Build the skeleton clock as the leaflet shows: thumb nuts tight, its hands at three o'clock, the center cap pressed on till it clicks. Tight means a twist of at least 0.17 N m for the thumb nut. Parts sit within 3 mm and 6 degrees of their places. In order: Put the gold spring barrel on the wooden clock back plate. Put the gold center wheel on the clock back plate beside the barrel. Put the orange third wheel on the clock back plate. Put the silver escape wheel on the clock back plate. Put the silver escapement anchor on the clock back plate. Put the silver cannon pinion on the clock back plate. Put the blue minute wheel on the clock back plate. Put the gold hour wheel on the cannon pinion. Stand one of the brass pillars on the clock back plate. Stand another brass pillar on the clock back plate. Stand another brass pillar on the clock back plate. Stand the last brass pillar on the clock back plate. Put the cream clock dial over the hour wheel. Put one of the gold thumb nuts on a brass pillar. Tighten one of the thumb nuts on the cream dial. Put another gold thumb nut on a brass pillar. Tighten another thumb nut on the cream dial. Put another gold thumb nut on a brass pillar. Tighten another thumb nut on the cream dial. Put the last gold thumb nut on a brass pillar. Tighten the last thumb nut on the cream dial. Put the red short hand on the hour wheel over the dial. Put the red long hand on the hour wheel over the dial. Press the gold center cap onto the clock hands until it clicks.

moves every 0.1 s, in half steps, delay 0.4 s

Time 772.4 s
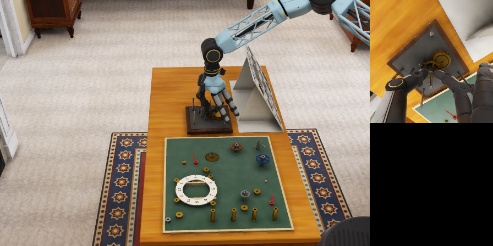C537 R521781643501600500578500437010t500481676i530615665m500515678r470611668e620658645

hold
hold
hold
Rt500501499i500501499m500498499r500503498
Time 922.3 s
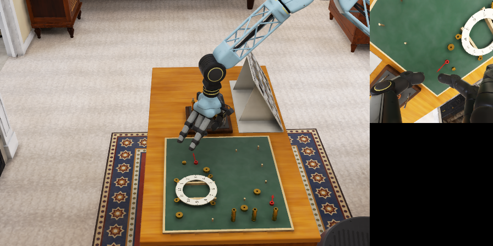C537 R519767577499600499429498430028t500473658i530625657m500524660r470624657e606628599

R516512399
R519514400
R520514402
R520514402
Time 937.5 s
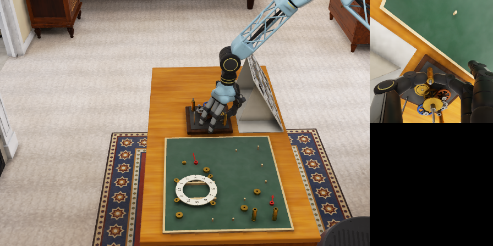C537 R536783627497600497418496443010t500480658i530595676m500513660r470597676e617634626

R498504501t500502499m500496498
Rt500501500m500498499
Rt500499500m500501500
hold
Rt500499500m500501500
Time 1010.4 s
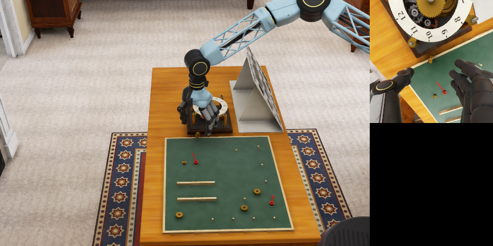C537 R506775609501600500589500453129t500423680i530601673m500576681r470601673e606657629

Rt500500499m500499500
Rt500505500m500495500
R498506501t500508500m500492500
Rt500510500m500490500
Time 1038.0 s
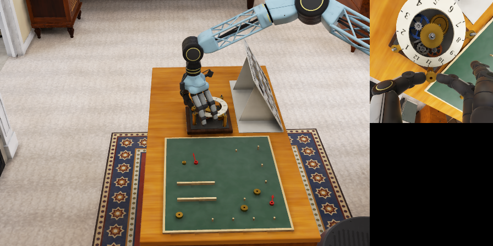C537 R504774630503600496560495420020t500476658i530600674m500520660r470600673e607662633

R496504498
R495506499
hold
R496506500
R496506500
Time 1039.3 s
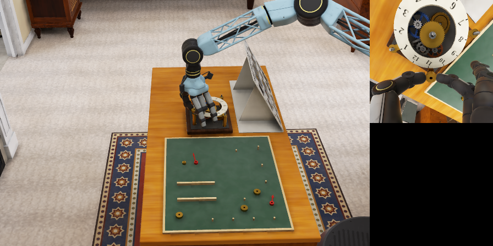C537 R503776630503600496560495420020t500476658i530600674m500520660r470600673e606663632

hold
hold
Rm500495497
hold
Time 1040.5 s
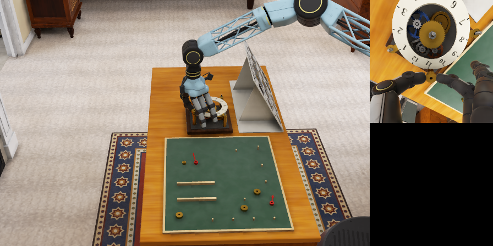C537 R504777630503600496560495420020t500477657i530600674m500520660r470600673e606664632

R497506499499530498500t500505498i500498501m500490495r500498501
R497504499500540500500i500497502r500496502
R497504499500540500500i500496502m500490496r500496502
R496506500500540500500r500497502e512478504
R497506502500538500500i500497501r500498501
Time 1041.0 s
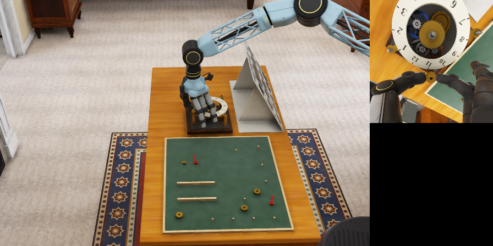C537 R504777630503600496554495416019t500477657i530600674m500520660r470600673e606663632

R498506501500538500500
R497506499500538500500
R497506499500538500500
R498504501500538500500
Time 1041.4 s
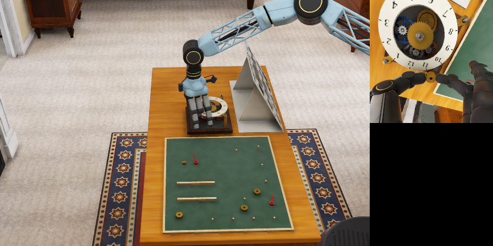C537 R503777630502600495529495404019t500477657i530596676m500519659r470596676e606662632

R497504499499538498500
R496506500499540498500
R496506500500540500500
R497506499500538500500
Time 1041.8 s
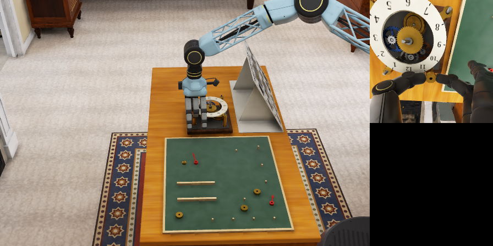C537 R504777630500600495503495400019t500477657i530595676m500519659r470595676e606659630

R497504499500538500500
R497504499500538500500
R497504499500538500500
R497506499500538500500
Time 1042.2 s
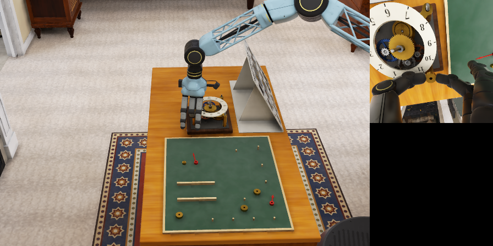C537 R504777630499600495475495403019t500477657i530594676m500519659r470595676e605657628

R497506499500540500500
R497504499500540500500
R497504499500538500500e508476493
R497504499500536500500e509478495
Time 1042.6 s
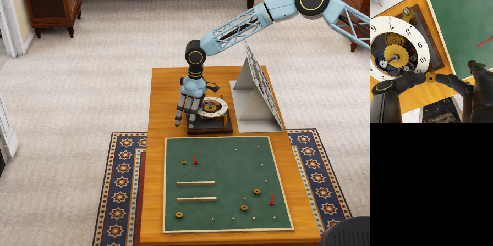C537 R504777630498600495448495415019t500476657i530594676m500519659r470595676e605655626

R497504499500524500500e507480496
hold
hold
hold
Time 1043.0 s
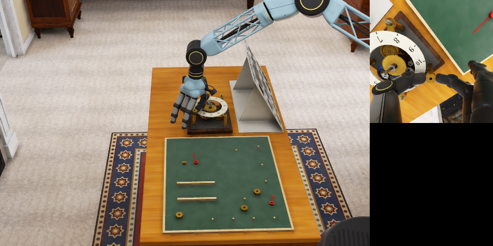C537 R504777630497600496429495430019t500476657i530594676m500519659r470595676e604653624

R497506499500514500500
R497506499500530500500
R497504499502538499500
R497506499502538499500
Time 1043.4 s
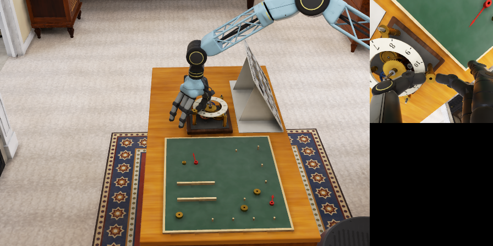C537 R504777630496600496424495435019t500476657i530594676m500519659r470595676e604653623

R497506499500538500500
R497504499500540500500
R497504499500540500500
R497504499500538500500
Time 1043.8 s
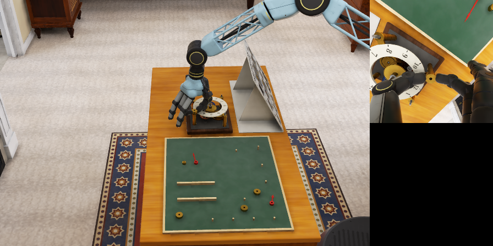C537 R504777631496600497413495451019t500476657i530594676m500519659r470595676e603651620

R497504499500538500500
R497506499500538500500
R497504499500540500500
R497504499500540500500
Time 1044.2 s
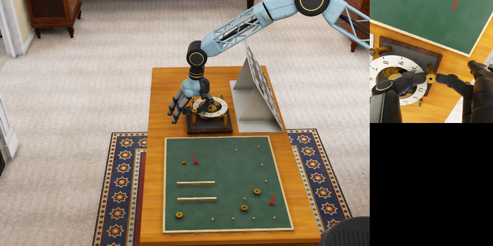C537 R504777631495600498403495477019t500476657i530594676m500519659r470595676e602649617

R497504499502538499500
R499504498502538499500
R497504499500538500500
R499506498500540500500
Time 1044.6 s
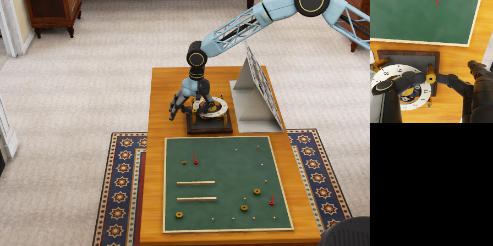C537 R504777631495600499400495504019t500476657i530594676m500519660r470595676e601648613

R499506498500540500500e503480486
R499506498500538500500e503480486
R498506497500538500500e502480485
R496506498500538500500
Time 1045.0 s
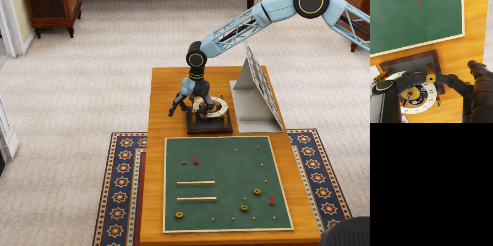C537 R504777631495600501405495530019t500477657i530594676m500519660r470595676e599647609

R496506498502540499500
R496506498500536500500
R496506498500524500500
hold
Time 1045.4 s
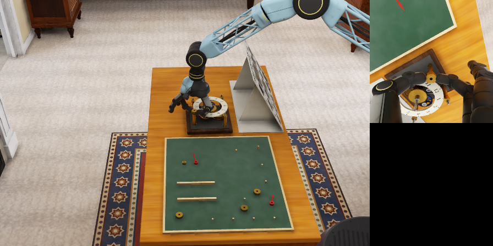C537 R504777630496600502418495558019t500477657i530594676m500519660r470595676e598646607

hold
hold
Rt500503499m500495498
Rt500499500m500499500
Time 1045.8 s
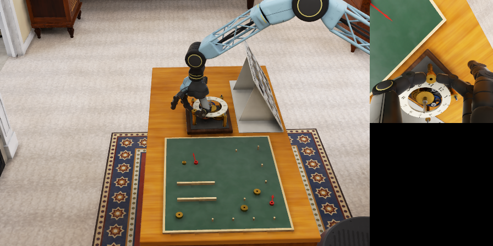C537 R504778630496600503430495571019t500477657i530594676m500519660r470595676e597646604

Rm500501500
Rt500499500
Rt500499500
Rt500498500m500500499
Rt500495500i500502499m500504500r500502499
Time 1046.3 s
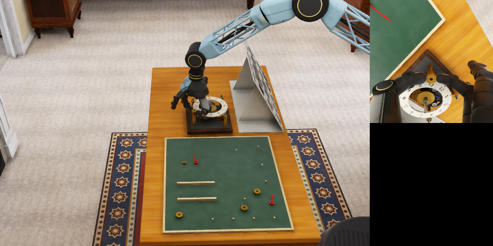C537 R504778630496600503430495571021t500476657i530594676m500521660r470595676e597646604

Rt500495501i500515492m500507500r500515492
Ri500517491m500507500r500520489
Ri500516490m500503500r500519488
Ri500515489r500515489
Ri500513490m500499500r500510492
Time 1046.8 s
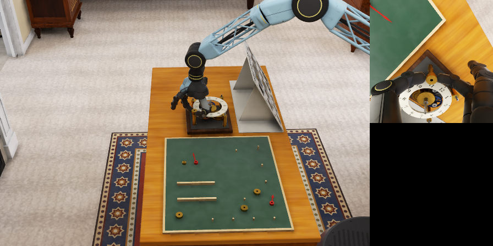C537 R504778630496600503430495571029t500473657i530599674m500525660r470599674e597646604

R497504502498500497500i500509494
R497502502494500494500i500505496r500503497
R497502502493478492500
R498502501497440495500
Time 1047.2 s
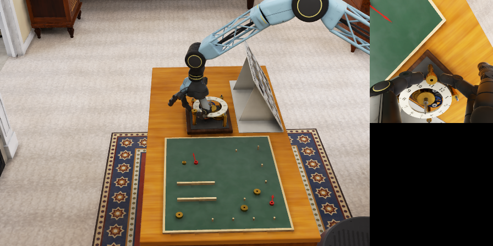C537 R504778630496600503430495571034t500471658i530617663m500528660r470620661e597646604

R497502499499410498500
R497504499500400500500
R498504501499400498500
R498504501499400498500
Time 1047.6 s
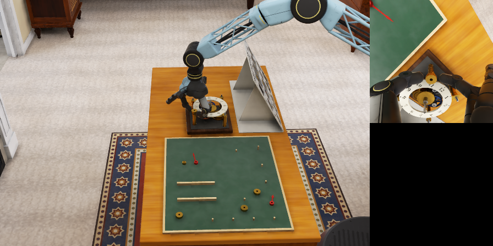C537 R504778630500600500423500564034t500470658i530624657m500528660r470624657e597649607

R497504502500402500500
R497504502498402501500
R497504499498402501500e524496539
R498504501500404500500e524498539
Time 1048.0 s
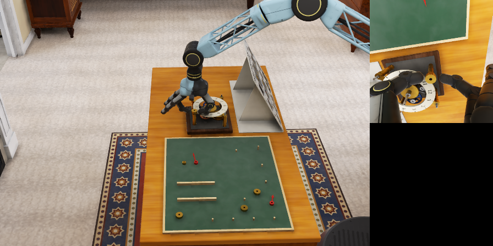C537 R504777630500600500400500500034t500470658i530624657m500528660r470624657e599651614

R498504501500404500500
R496504500500404500500
R496504500500402500500
R497506499500402500500
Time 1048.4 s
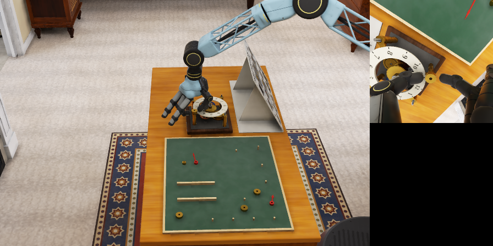C537 R504777630500600499423500436034t500470658i530624657m500528660r470624657e602653621

R498506501500404500500
R497504502500404500500
R497502502500406500500e521506532
R498504501499412498500
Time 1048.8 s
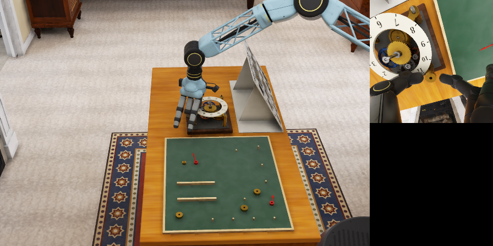C537 R504777630500600500489500401034t500470658i530624657m500528660r470624657e604657626

R498506501499444498500
R496504500500478500500
hold
hold
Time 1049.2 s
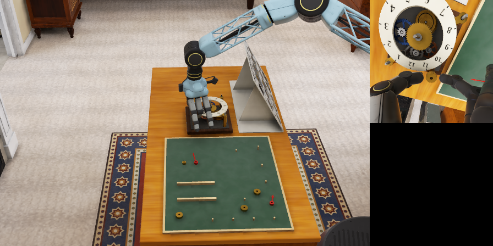C537 R504777630501600500552500414034t500470658i530624657m500528660r470624657e606661631

hold
hold
Rt500502500m500498500
Rt500505500m500495500
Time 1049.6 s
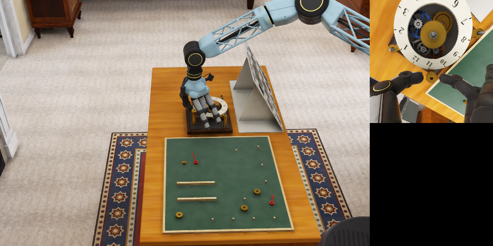C537 R503777630501600500560500420034t500470658i530624657m500528660r470624657e606661632

hold
Rt500504500m500495500
Rt500503500m500495500
Rt500503500m500495500
Rt500503500m500501500
Rt500499499m500498499
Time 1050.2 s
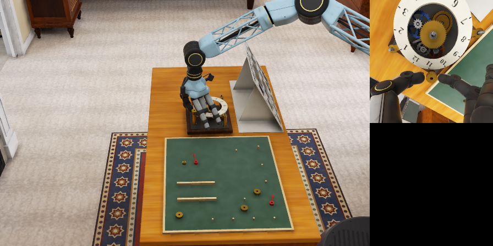C537 R503777630501600500560500420026t500474658i530624657m500523660r470624657e606661632

Rt500501498i500496504m500494497r500496504
Rt500503497i500493506m500490495r500493506
R497504502500504500500t500504497i500493506m500490495r500493506
R497502502500528500500t500505498i500492506m500490496r500492506
R496500500500554500500i500492506r500492506
R496500500500568500500i500492506r500492506
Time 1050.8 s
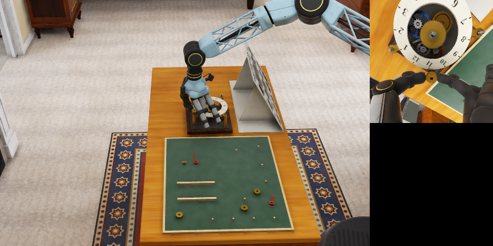C537 R503778630501600500560500420020t500476657i530621660m500520659r470622660e606661632

R497502502500572500500i500492505r500492505
R497502502500572500500i500492505r500492505
R496502500500572500500i500493504r500493504
R498502501499570498500i500493504r500492504e503472489
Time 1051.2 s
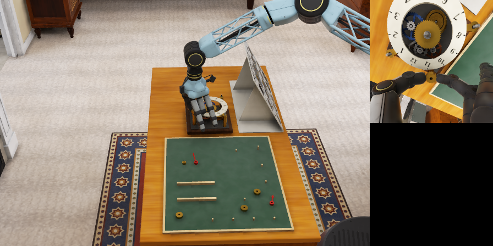C537 R503778630500600500539500408019t500477657i530613666m500519659r470613666e606659629

R498502501499570498500e503472489
R498502501500570500500i500496502r500494503e503472486
R498502501502572499500i500497501r500495502e503470482
R497502499500572500500e502470480
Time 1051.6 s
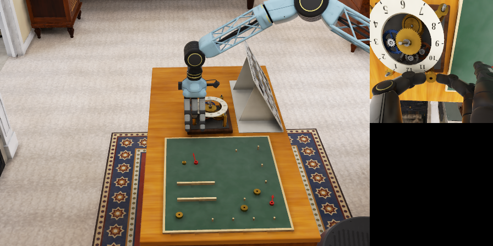C537 R503777630500600500489500401019t500477657i530604672m500519660r470604672e604657626

R497502499500566500500i500497501r500497501e500468481
R497502499500542500500i500497501
R497502499500518500500
hold
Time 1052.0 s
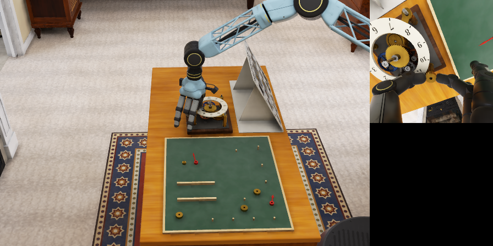C537 R504777631500600500443500418019t500477658i530598675m500519660r470596676e603654622

hold
hold
R497502499500526500500
R497502499500554500500
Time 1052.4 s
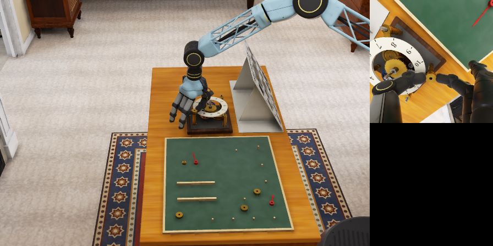C537 R504777631500600499424500435019t500476658i530595676m500519660r470595676e602653621

R497502499502570499500
R498502501501572497500
R497502499499572498500
R497502499500572500500
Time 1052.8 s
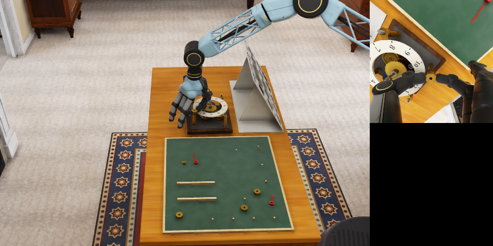C537 R504777631500600499414499449019t500476658i530595676m500519660r470595676e601653619

R497502499500572500500
R497502499502572499500
R497502499500572500500
R497500499500572500500e503474477
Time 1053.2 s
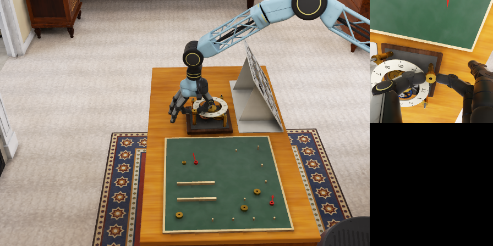C537 R504777631500600499400500496019t500476658i530595676m500519660r470595676e599651614

R497502499500572500500e502474480
R496502498502568499500e500476477
R496502498502544499500e503476482
R496502498500518500500
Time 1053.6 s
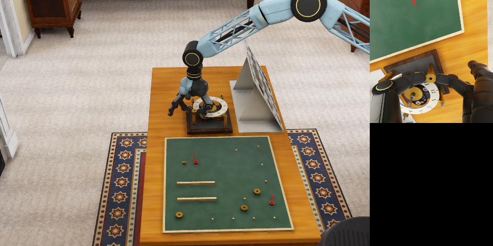C537 R504777631500600499414500550019t500476658i530595676m500519660r470595676e598649609

hold
hold
R496500498
R497496499
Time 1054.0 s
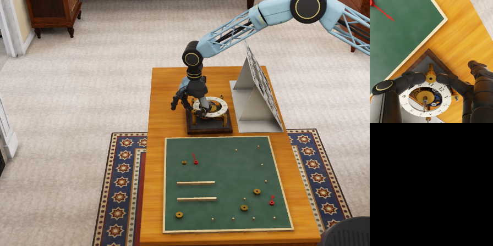C537 R504777631500600500430500571019t500476658i530595676m500519660r470595676e597649606

hold
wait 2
Rt500503499m500495498
Rt500499500m500499500
Rm500501500
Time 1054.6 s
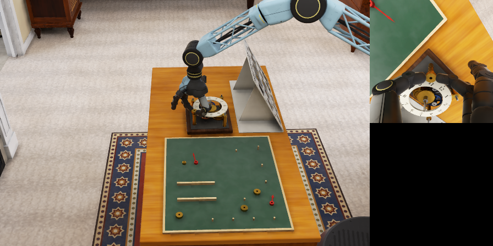C537 R504777631500600499430500571020t500476658i530595676m500519660r470595676e597648607

hold
Rt500499500m500501499
Rt500498500
Rt500495500i500502499m500505499r500502499
Rt500495500i500515492m500507500r500515492
Ri500517491m500505500r500520489
Ri500516490r500520488
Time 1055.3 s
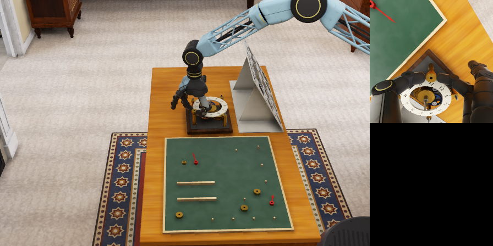C537 R504776630500600499429500571024t500475658i530595676m500522661r470595676e597648606

Ri500515489r500516489
Ri500512490r500510492
R497506499i500509493r500506495
R497510499r500503497
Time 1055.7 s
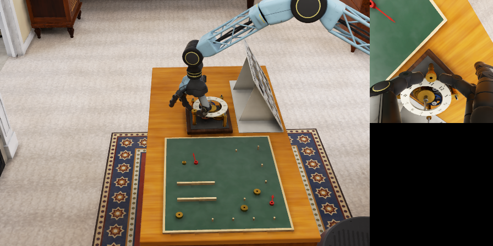C537 R504776630500600500429500571034t500470658i530611667m500527660r470613666e597648606

R497510499500480500500
R498508501500442500500t500501500r500501499
R498506501500410500500
R498506501500398500500
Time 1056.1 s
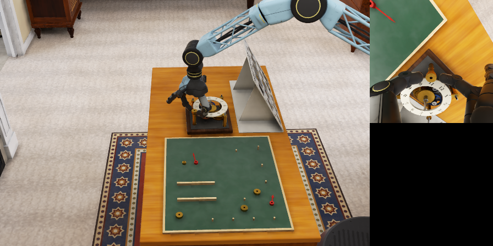C537 R504777630500600500429500571034t500470658i530624657m500527660r470624658e597648606

R497506499500398500500i500501500
R498504501500398500500
R497504499499398498500
R497504502500400500500
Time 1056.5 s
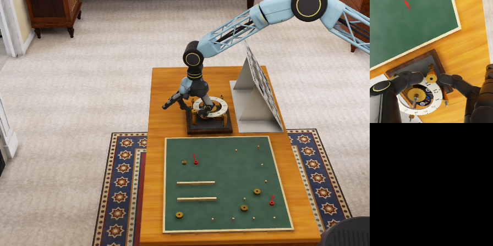C537 R504778630500600500401500517034t500470658i530624657m500527660r470625657e599650611

R496504500500402500500e523498538
R497502502500404500500
R497504502500404500500
R496504500500404500500
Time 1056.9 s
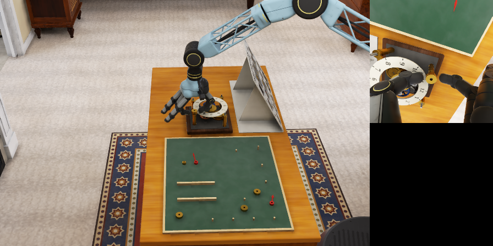C537 R504778630500600500410500457034t500470658i530624658m500527660r470625657e601652617

R498504501500402500500
R498504501499402498500
R497506502500404500500
R496504500500404500500e521506532
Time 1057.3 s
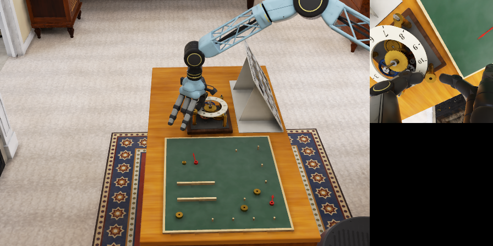C537 R504777630500600500465500406034t500470658i530624658m500528660r470625657e603655624

R497504499500406500500
R498506501500414500500
R497504502500448500500
R497504502500480500500
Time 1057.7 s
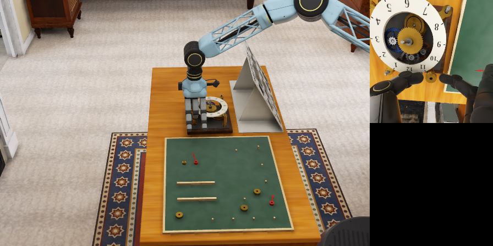C537 R503777630501600500532500405034t500470658i530624658m500528660r470625657e605659629

hold
Rt500502500m500498500
R497504499t500505500m500495500
Rm500495500
